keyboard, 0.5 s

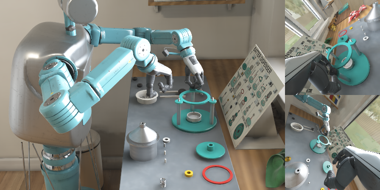R 39 592 1182, 0 100 0, 78 0 62, 13, tips 17 27 106, 17 67 108, 6 43 74. L 195 737 1530, 0 100 1, -57 0 82, 13, tips 17 -27 106, 17 -66 108, 7 -44 74. Base. Camera 865, -1 45 89, 100 3 0

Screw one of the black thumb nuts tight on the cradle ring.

R> x1 L> d1 s2 e21 x13 thumb 1 -13 -6 index 3 12 -8 middle 0 0 -3
